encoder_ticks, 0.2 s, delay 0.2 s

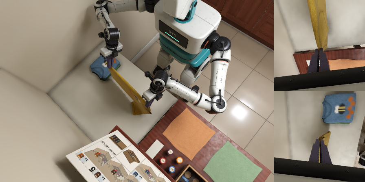R joints 85 49 -66 118 75 -103 -22, 482 -215 260, 37 -4 -93, -93 8 -37, 4. L joints 84 36 -66 109 72 -102 -28, 508 138 260, 37 -4 -93, -93 8 -37, 4. Torso joints 347. Base. Camera 677 375 1348, -16 -30 -94, -69 72 -11
3012,2602,1297,3385,2899,882,1802,4,3004,2458,1299,3291,2867,892,1729,4,347,0,0,2048

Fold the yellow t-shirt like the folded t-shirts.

3111,2586,1245,3441,2952,860,1930,1,3027,2489,1327,3308,2891,890,1671,0,349,0,0,2048
